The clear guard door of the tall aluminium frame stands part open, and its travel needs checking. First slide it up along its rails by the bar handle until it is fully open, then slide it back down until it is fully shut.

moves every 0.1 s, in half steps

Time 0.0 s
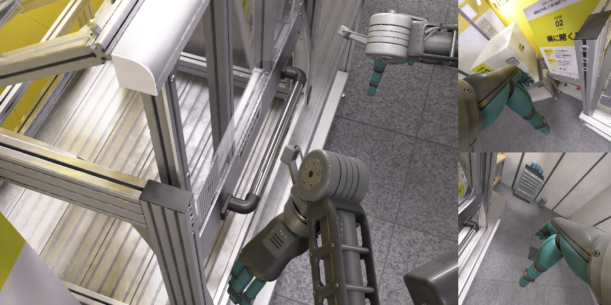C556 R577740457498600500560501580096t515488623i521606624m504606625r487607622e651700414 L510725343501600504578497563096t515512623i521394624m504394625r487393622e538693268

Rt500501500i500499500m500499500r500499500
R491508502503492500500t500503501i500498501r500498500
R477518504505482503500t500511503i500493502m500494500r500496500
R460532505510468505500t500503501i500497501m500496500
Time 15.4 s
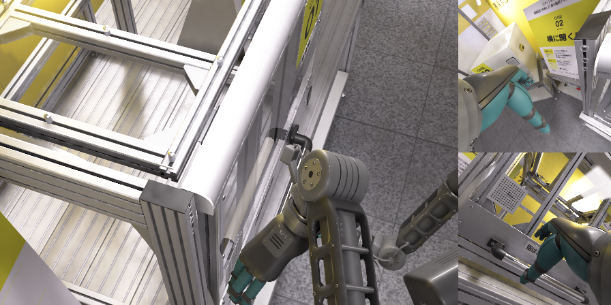C556 R546874428429565527439424524095t515492624i521601625m504602625r488602622e644789433 L510725343501600504578497563096t515512623i521394624m504394625r487393622e538693268

hold
R500500500
hold
hold
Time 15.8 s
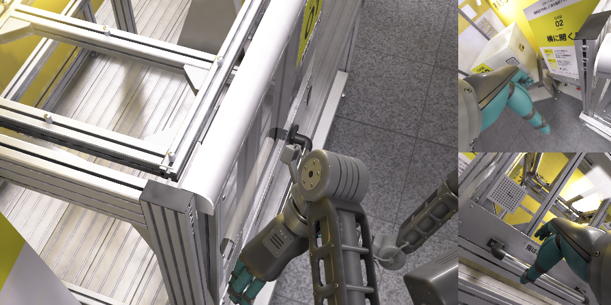C556 R546874428429565527439424524095t515492624i521602625m504602625r488602622e644789433 L510725343501600504578497563096t515512623i521394624m504394625r487393622e538693268

hold
hold
hold
hold
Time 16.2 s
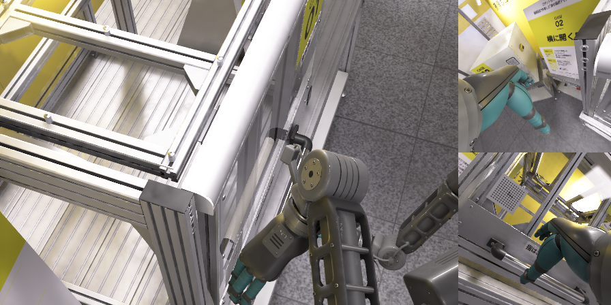C556 R546874428429565527439424524095t515492624i521602625m504602625r488602622e644789433 L510725343501600504578497563096t515512623i521394624m504394625r487393622e538693268

done
